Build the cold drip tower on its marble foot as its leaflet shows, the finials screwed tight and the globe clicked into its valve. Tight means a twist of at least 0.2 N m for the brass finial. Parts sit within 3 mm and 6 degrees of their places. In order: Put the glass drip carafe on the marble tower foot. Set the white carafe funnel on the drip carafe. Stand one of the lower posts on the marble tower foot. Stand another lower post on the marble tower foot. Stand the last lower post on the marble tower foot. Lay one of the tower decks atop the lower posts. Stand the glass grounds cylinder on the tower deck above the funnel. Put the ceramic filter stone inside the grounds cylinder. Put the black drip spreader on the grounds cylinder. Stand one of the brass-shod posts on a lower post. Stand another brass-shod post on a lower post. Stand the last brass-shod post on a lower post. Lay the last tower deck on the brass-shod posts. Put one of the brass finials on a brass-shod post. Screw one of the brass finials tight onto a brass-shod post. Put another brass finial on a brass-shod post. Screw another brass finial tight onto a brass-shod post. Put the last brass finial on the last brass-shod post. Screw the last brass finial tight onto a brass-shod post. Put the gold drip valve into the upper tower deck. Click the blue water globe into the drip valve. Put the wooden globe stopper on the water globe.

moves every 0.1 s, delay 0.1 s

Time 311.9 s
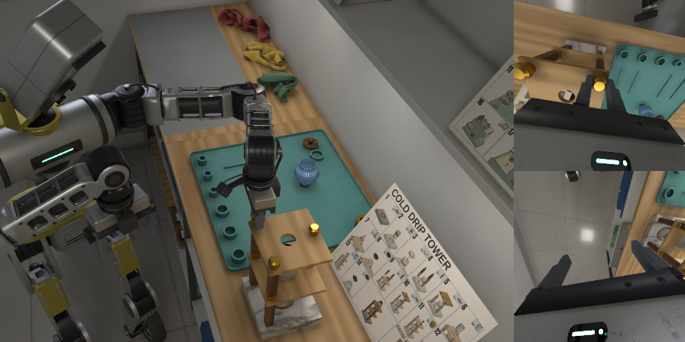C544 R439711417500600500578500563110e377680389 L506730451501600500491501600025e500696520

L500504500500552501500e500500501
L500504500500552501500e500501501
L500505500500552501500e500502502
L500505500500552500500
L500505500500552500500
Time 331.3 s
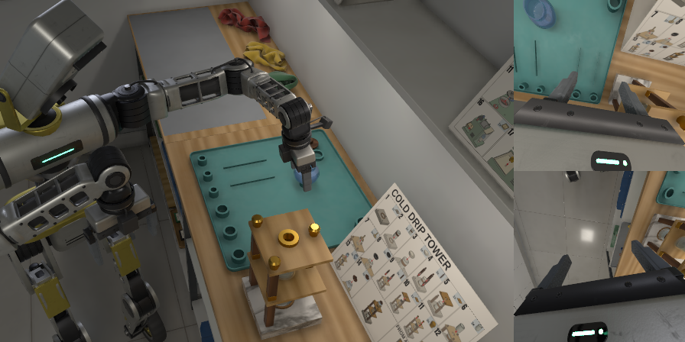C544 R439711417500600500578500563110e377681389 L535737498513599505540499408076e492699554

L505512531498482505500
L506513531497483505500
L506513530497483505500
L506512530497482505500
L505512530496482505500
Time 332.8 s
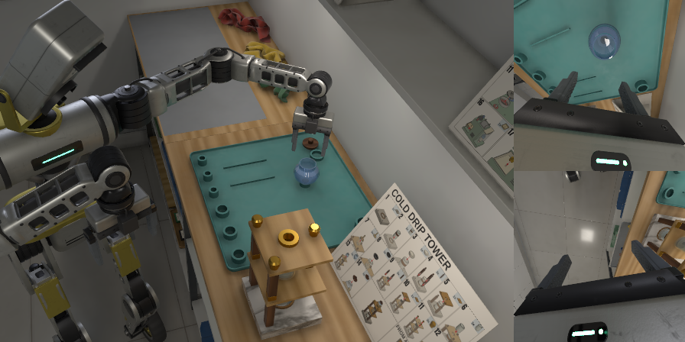C544 R439711417500600500578500563110e377681389 L545758545497598482598500482076e477703573

L505524518494483500500
L504522511496487500500
L502517505497490500500
L501509501
hold
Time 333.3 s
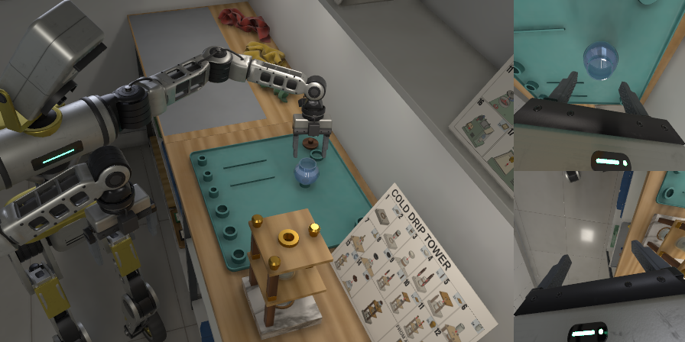C544 R439711417500600500578500563110e377681389 L547768550501597474600500504076e476704575

hold
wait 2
L499507498
L499514497500499500500
L499517498
L500516499
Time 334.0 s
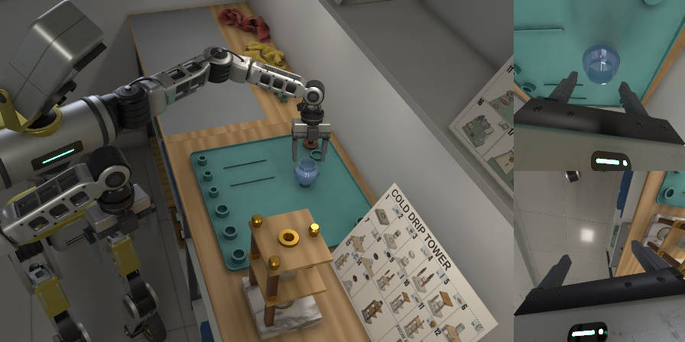C544 R439711417500600500578500563110e377681389 L547773549501597474600500505076e477704574

L500513500
L500509500
L500505500
hold
hold
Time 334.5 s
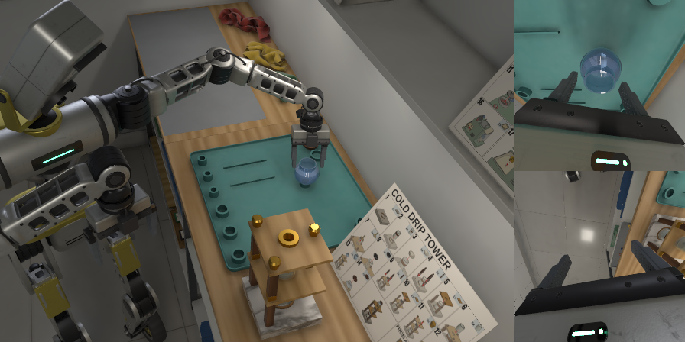C544 R439711417500600500578500563110e377681389 L547777549501597474600500505076e477704573

L500499500500500500472
hold
hold
hold
L500499500
L500491500500500500493
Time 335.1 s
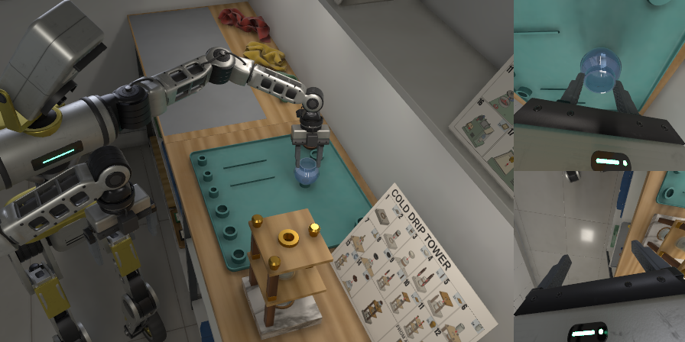C544 R439711417500600500578500563110e377681389 L547777549501597474600500505053e477704573

L500480500500500500504
L499472500
L499469500
L500480500
L501493500
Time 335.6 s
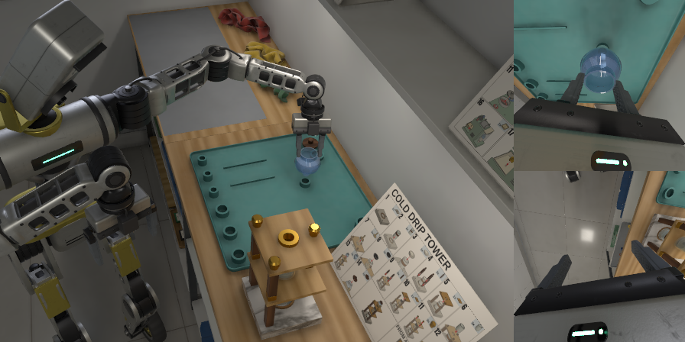C544 R439711417500600500578500563110e377681389 L547764549501597475600500505053e475703576

hold
hold
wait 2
L499488499
L499475496
L497463489500501500500
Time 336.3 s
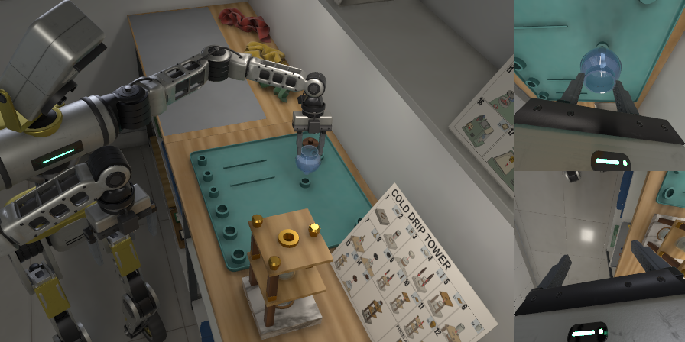C544 R439711417500600500578500563110e377681389 L547759548501597474600500505053e475703576

L496456481500503500500
L494457472500503500500
L493463463500503500500
L492469457500503500500
L490474454499503500500
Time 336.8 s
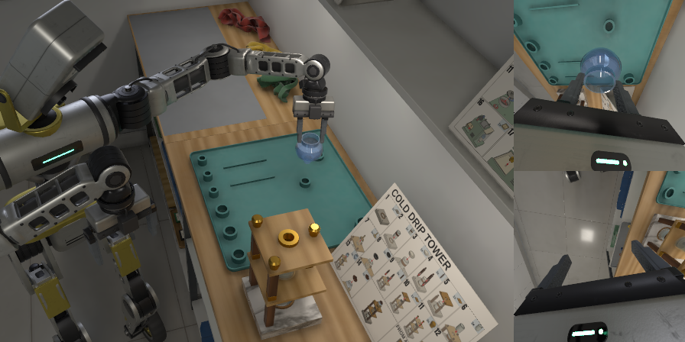C544 R439711417500600500578500563110e377681389 L544740535501597475600499500053e478701573

L490476452499504500500
L490477452500504501500
L490478452500503501500
L490478452499503500500
L490478452499503500500
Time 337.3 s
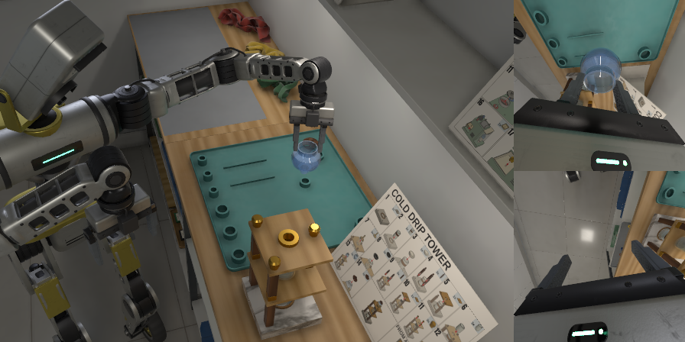C544 R439711417500600500578500563110e377681389 L538727509499597474600500494053e487700563

L490478452500503500500
L490478451500503500500e516489469
L490478451500503500500e515485467
L490477452500503500500e514486464
L490477452500503500500
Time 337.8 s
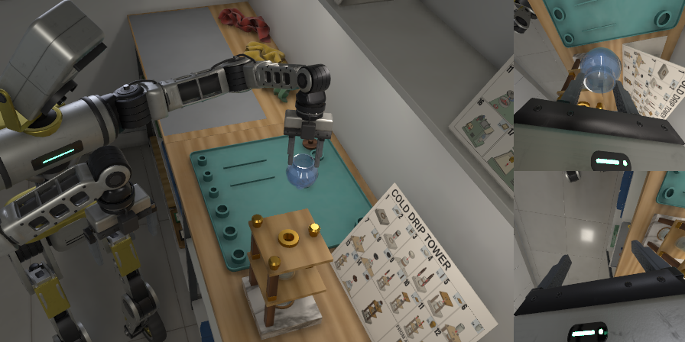C544 R439712417500600500578500563110e377681389 L532715482497597475599500489053e495694545

L490478452499503500500
L490478452499504500500
L490478452
L489480451500503499500
L489489451500503499500
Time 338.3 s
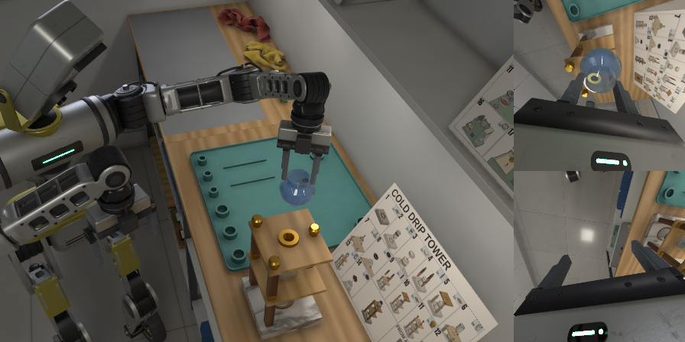C544 R439711417500600500578500563110e377681389 L526702453495597475598500482053e498686521

L491499454499503500500e496490464
L494511470499502500500
L497518488
L500514498500501500500
hold
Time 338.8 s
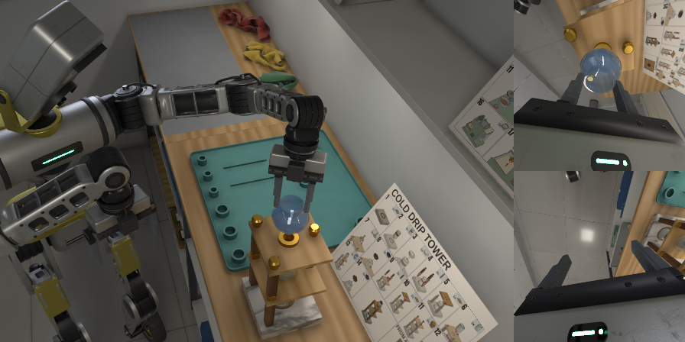C544 R439711417500600500578500563110e377681389 L523706440495597475598500479053e498686512

hold
L499500500
hold
L500502501
L500505500
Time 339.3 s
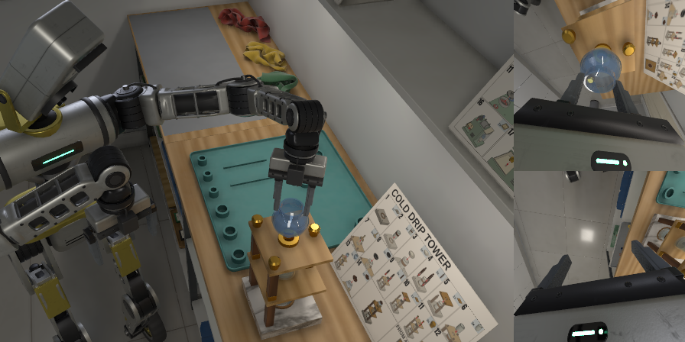C544 R439711417500600500578500563110e377681389 L523707440494597475598500478053e498686512

L500506500
L500505500
L500504500
L500504500
L500505500
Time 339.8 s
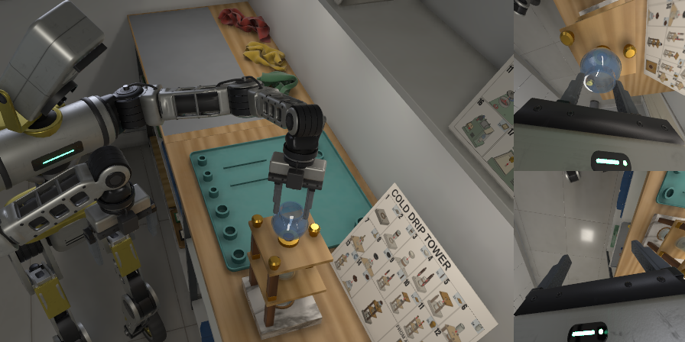C544 R439711417500600500578500563110e377681389 L523710439494597475598500478053e498687513

L500505500
L500505500
L500505501
L500505500
L500505500
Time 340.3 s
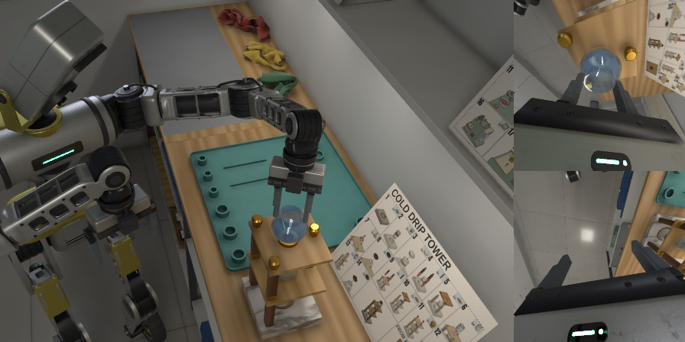C544 R439711417500600500578500563110e377681389 L523713440494597475598500478053e499689514

L500504500
L500504500
hold
L500503500500499500500
hold
hold
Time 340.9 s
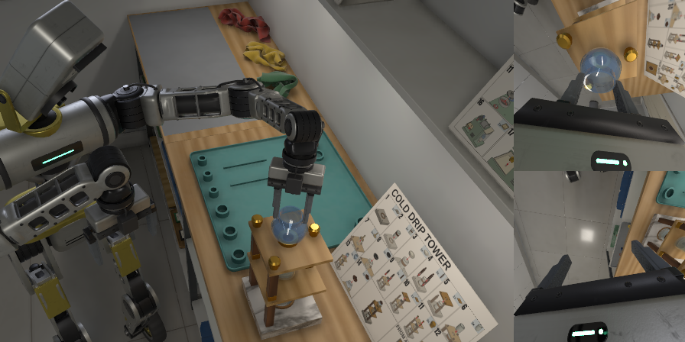C544 R439712417500600500578500563110e377681389 L523713440495597474598499479053e499689514

L500500500
hold
hold
L500500500
L500500500500500500515
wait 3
